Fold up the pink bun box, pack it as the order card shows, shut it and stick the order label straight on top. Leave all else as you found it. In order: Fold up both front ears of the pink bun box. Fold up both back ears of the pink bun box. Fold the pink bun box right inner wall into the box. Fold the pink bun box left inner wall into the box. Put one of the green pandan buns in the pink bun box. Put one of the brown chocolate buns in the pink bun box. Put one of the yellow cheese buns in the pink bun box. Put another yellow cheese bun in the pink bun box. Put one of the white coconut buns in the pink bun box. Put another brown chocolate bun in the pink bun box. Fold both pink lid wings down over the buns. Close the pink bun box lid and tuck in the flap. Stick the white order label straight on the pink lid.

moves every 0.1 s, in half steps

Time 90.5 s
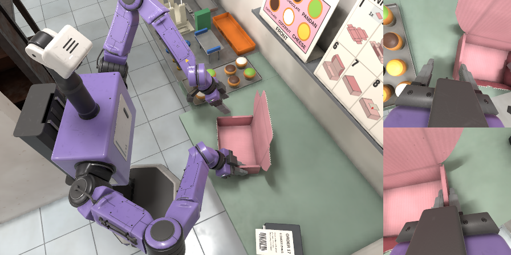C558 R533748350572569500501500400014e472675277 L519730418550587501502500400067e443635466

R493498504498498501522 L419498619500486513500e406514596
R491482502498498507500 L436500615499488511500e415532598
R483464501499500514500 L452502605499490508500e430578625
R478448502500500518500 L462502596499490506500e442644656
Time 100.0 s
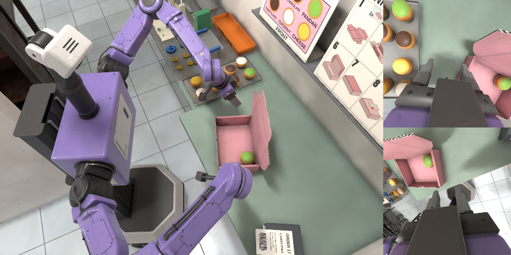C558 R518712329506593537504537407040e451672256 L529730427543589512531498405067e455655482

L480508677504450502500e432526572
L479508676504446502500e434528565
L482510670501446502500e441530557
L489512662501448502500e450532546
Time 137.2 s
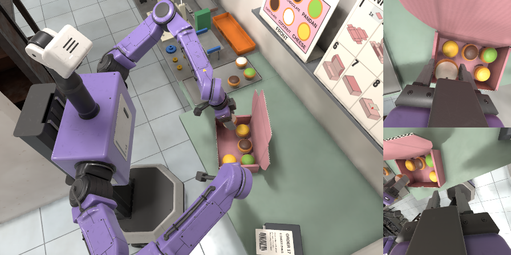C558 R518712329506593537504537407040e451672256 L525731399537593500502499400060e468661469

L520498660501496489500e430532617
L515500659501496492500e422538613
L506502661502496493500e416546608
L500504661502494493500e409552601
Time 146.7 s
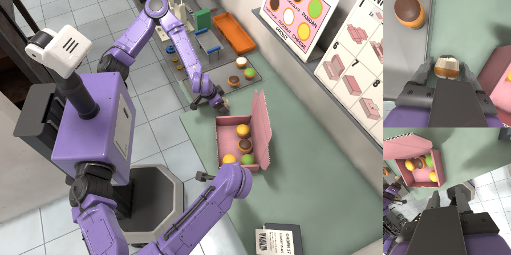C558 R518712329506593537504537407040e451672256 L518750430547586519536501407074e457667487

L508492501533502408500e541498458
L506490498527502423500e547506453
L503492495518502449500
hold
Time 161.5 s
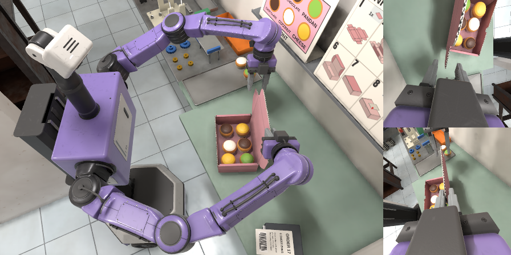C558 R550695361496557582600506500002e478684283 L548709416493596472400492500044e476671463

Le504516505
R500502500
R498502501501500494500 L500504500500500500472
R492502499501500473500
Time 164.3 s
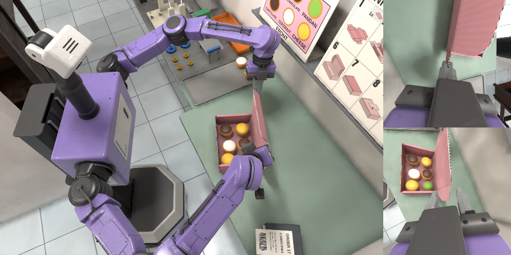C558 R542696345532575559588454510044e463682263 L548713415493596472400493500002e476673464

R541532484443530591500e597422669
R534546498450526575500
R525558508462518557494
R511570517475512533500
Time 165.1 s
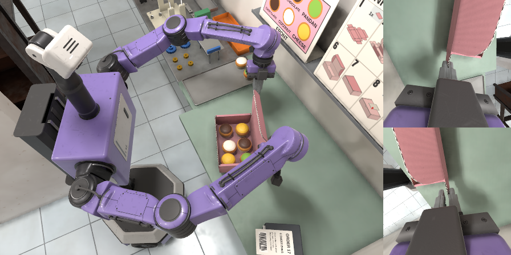C558 R548713346494596528600506500003e479674292 L548713415493596472400493500002e476673463

hold
hold
hold
hold
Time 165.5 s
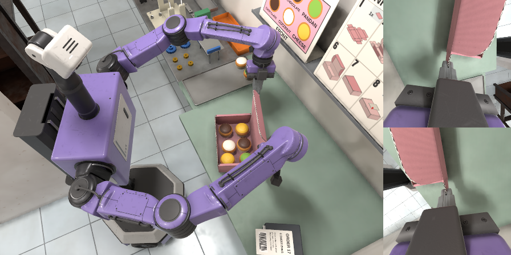C558 R548713346494596528600506500002e479674292 L548713415493596472400493500002e476673464

R493504501498524501500 L493500498502476499500
R486504501497548500500e483492460 L486500496503452500500
R480502504496568498500e476484449 L481498492504432499500
R478502505496576498500e473480452 L478498492504424499500
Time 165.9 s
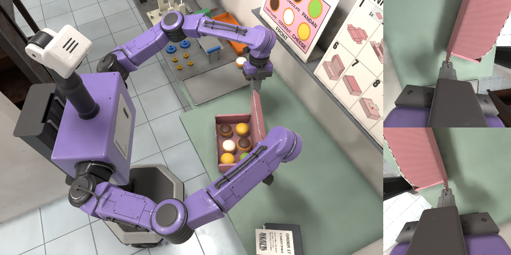C558 R547712346500596527598505481002e477673287 L546713414499596473402494481002e473671468

R478502508496578498500e474472462 L478498489504422499500
R479502509496580498500e476468473 L479500487503420497500
R480504511496580498500e477462485 L480500485503420497500
R483504514496580498500e479462494 L482500484503420497500
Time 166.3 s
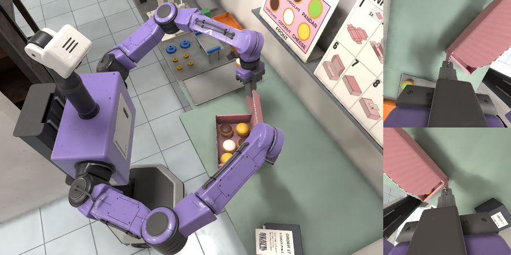C558 R543712348512597522581503442002e473668282 L543713413512597477419496441002e468666473

R481504515496580495500e482460500 L482500481503422495500
R483506517498578491500 L482502481501422492500
R481508518501576486500 L481504480500424484500
R480510519503576482500 L478506479498424481500e474456493
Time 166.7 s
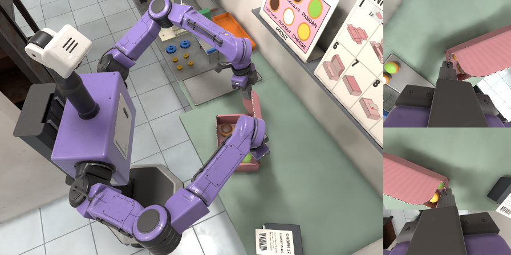C558 R540713350525596513550499413002e470662281 L540713410525596486451500413002e464659473

R478512521505574478500 L478506479495426478500e475456489
R478512521507574476500 L478508479494426477500e478454479
R480514519509572477500 L481510480491428476500e480450470
R478518518513568471500e484456531 L481512480489432470500e479448465
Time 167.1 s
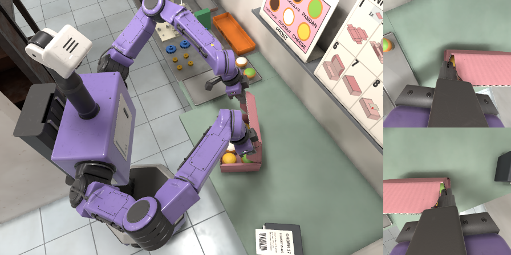C558 R537714353541591503511498401002e466654284 L536714406541591497490501400002e460651471

R473526512511550457500e477462516 L473522486490450456500e471452477
R465538505509528441500e474468503 L465532492493470441500e467460488
R462548498502510431500e481478502 L460544499497488430500e474470493
R462556495501500426500e496488514 L463552502500498428500e494484484
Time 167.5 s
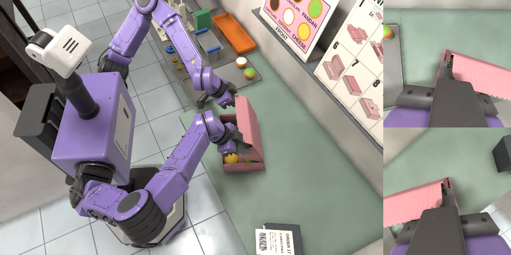C558 R532718355565576497490504401002e462648286 L532719405566575504511496401002e456645468

R469562494497496424500e520502533 L467558504504504427500e524504470
R475562495496492429500e538518549 L473558504507506430500
R482546497496494449500 L478544502504506448500
hold
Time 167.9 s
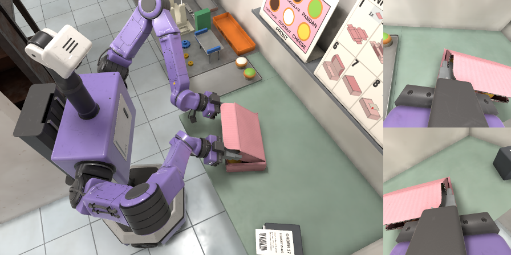C558 R528727355590545499496505400002e466650291 L527727405589545503506495400002e461646463

hold
hold
R497504497
hold
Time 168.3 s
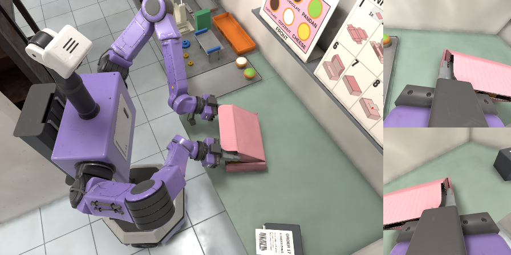C558 R527728355591540499497505400002e467650293 L526728405591540503505495400002e462647462

hold
L500500500498500501514
hold
hold
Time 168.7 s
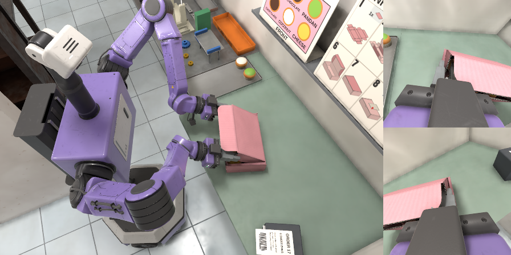C558 R527728354592540499497505400002e467650293 L526728405591541502505495400016e462648462

hold
L484492500502500499500
L452478501504502499500
L441470523511508514500
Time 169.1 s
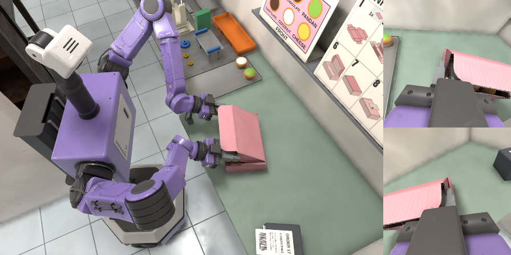C558 R527728354592540499497505400002e467650293 L522727405591541502504496400016e461647462

L457472558522514539500
L485476582530524558500
L502472578533534569500
L509460558535542567509e414498571
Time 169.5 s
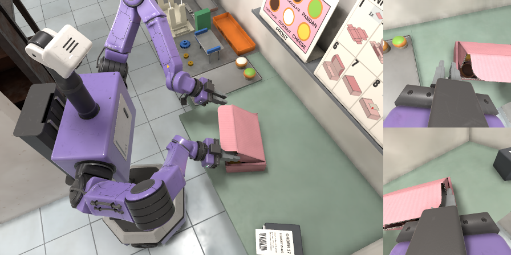C558 R527728355592540499497505400002e468651293 L519723417576565501491512401016e445641475

L511438522538554562500e458520556
L506422492542568561521e495524532
L502420465544580560500e528516500
L498428444541586559521
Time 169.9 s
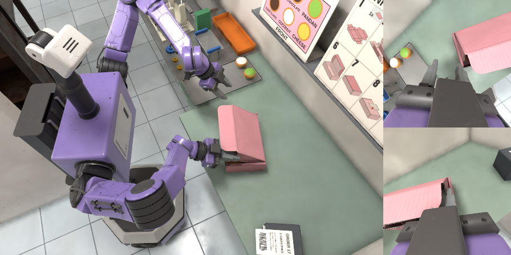C558 R527728355592540499497505400002e467650293 L520712417551586498453525416059e440644482

L498444419534588557500
L498462400530590555510
L500484381522590555500e605512395
L501504367516588554508e613528379
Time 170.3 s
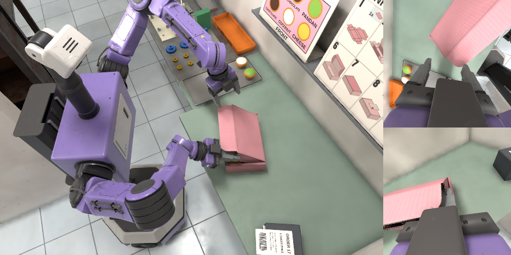C558 R527728354592540499497505400002e468650293 L520706402520598496413516453084e453643470

L502520361510584554500e611544364
R502502499501500502515 L500530365508578550509e599556359
R502502499501500502513 L498542390505562540500
R496498501500500500500 L498552422501544530500
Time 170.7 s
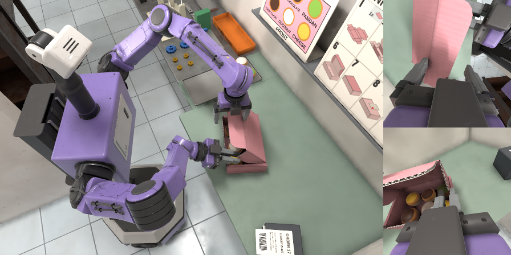C558 R527729354591541499496505400015e468651293 L521710382492600499401492491093e469651449

R468484503497498500500 L496562457501526520500
R442472496491494505500 L498564481
R448470468477484522500 L496548495499504506500
R471476436461474540500
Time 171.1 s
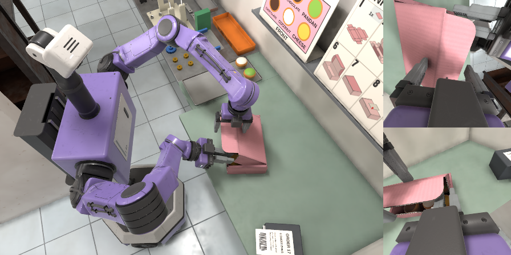C558 R520725352589546500501498400015e464647290 L520719379485599500401485500093e474656442

R504486417452462555500
R528494417450452562500e416502395
R554496443454442561500e451516429
R577496470461432556495e497532461
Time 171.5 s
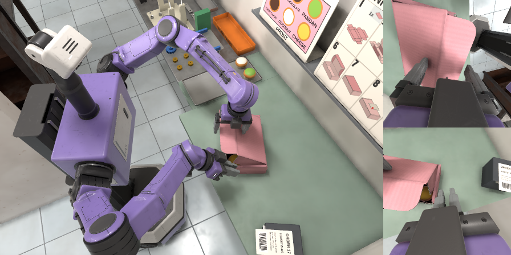C558 R525724340569572503529476407014e450646274 L520719378485599500401485500093e474657442

R596496491466426554500e539548488
R607500500468420552500e573558513
R611504509471416553500e596568540
R610510523477412550500e609578566
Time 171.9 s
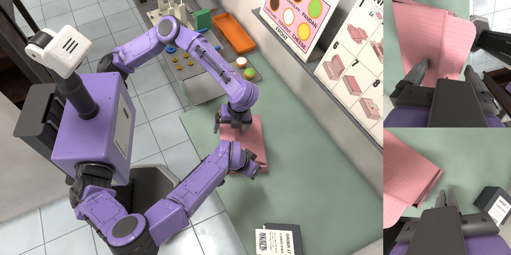C558 R542724339541590512571476433010e459654274 L520719378485599500401485499093e474657442

R604516544492410543490
R595524565508408535500
R578532586525410524500
R562540604538416515500
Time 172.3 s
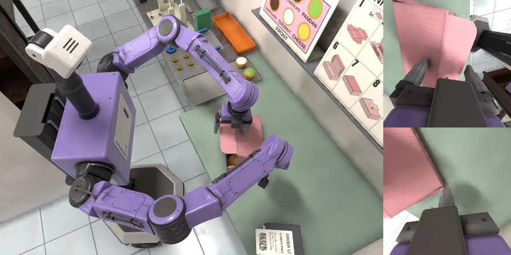C558 R557728349512595528597495475000e476668289 L520720379485599500401485499093e474657442

R541546609548434507500
R520552606548454502500
R504554596544474500500
R492556587540488498500
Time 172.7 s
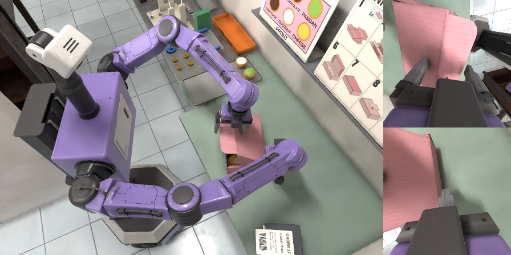C558 R560736366499585553600501501000e484684302 L520720379485599500401485499093e474657442

R488546570530496499500
R490530545519500498500
hold
R498504507
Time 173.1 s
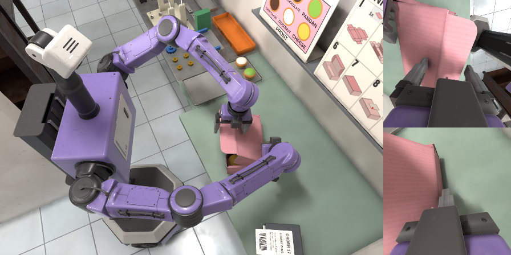C558 R559741373499579561600500501000e484689302 L520720379485599500401485499093e474657442

hold
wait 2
R496500495500502500500 L502504496500500500500
R491500489 L504508492500502497500
R487500485500504500500e493500467 L505512491500504497500
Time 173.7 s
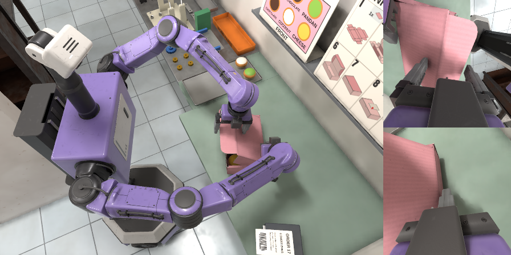C558 R558741373500579562600499501000e484689300 L520720378486599500401486499093e474657442

R486500483500504500500 L505514488
L510512490498504501500
R495498494 L513510494
L519510498499502493500
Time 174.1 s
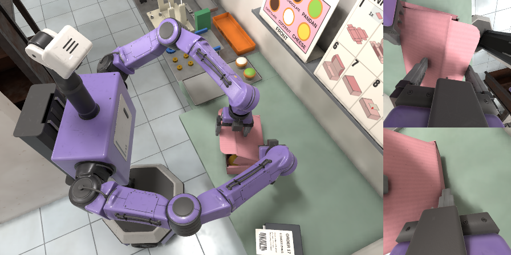C558 R556741371501579562600499499000e483689296 L522722377486599500401486501093e475659440

L520512499499500480500
L523518499500500469500
L524528501499500462500e492488528
R498502501 L526536500499500462500
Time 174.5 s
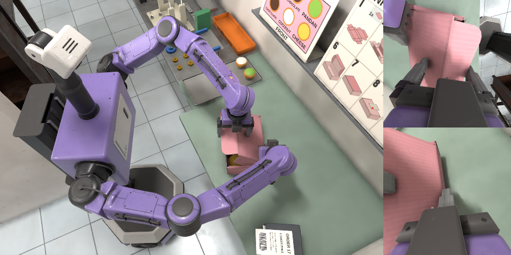C558 R556741370502579562600499499000e483689296 L524723377500600500400500502094e474657442

L527540501499500464500
L528540500499500464500
L531540500498500466493
L534538500499500470494
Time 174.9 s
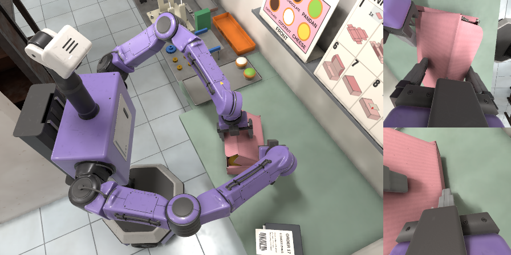C558 R556741370502579562600499498000e483689296 L529728377521598499402521502088e473655445

L530540501499500480490
L523532499501500494500
L506534501500500510500
L498530501501500520500
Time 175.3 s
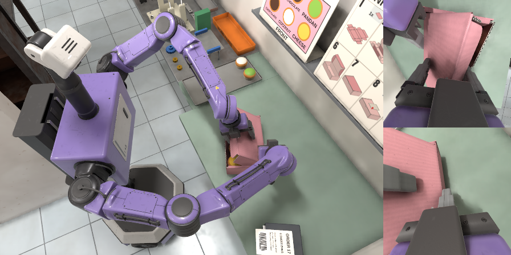C558 R556741370502579562600499498000e483689295 L532731376531595499405531502081e473655444

L492524499500500526500
L490526500500500526497
L488528502
L488532502500500518500
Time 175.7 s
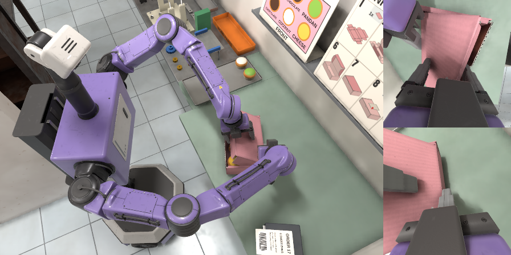C558 R556741371502579562600499499000e483689296 L531732376525597500403525502080e474657444

R505498493496500501500 L490528500
R506472456477502501500 L486524501499500521500e516526500
R505444415457502499500 L483522501500500528514
R498430378445504493500 L483518501500500531500
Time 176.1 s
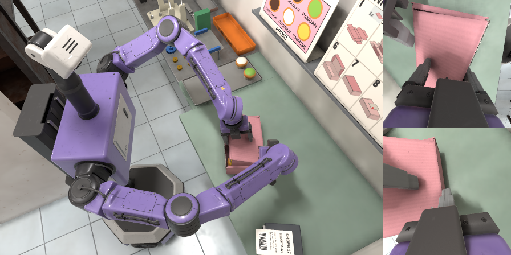C558 R556738366502584554600499498000e482684295 L529735376518598499402518502081e475659444

R482432359445508486514e459412435 L486518501500500531500
R464450346452512477507 L490516500501500530500
R449466340460512471500 L493516501500500528500
R440476339465512467504 L494518499500500528500
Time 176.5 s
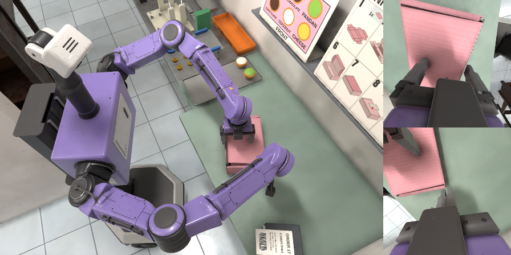C558 R552728343514595529599487495004e474671281 L528736377503600500400503502094e477663442

R439480341468512464510e392470372 L497518500502500527500
R438482343468514464500e385488380 L497516500501500520500
R437484345469514463506e382510388 L497512500501500514500
R436486343468514464500e375526396 L498490501499500508500
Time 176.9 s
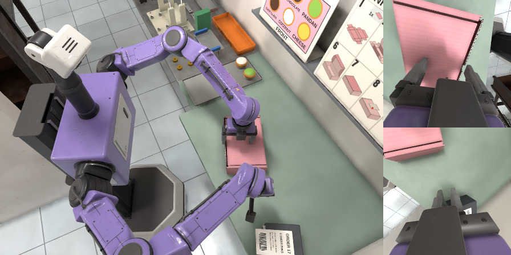C558 R542725317534593511594466491020e456668262 L528737377494600500400494502093e479666439

R435486346469514463505e371546404 L500462503497500505500
R439492356470514457500e371574412 L507444515490498503500
R443500374474512449505 L517436530482498500500
R451514406478510435500 L528442550471498496500
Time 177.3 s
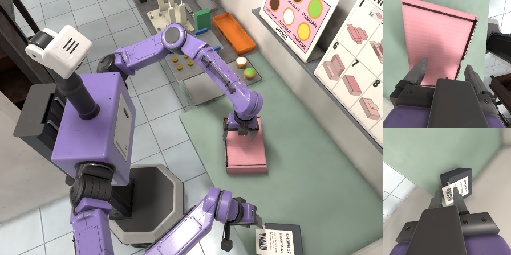C558 R533723294555583494583445492030e436678247 L529731378492600496400492502093e478664442

R460524439483508426500 L538448565461498493500
R471520472487504441500 L545452574455498493500
R482510491494502464500 L546452578452498493500e479528610
L546454578452498493500e477536602
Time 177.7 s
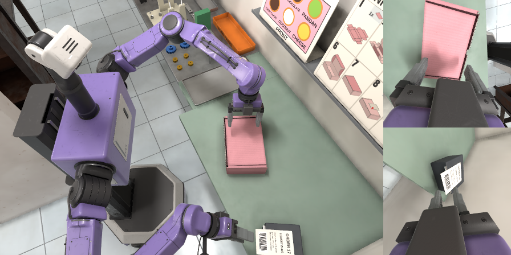C558 R527726286578561486561421495030e419695241 L535723389495596474400496502093e475665458

L544456575455498493500e476538590
R500502500 L533468556466498494500
hold
hold
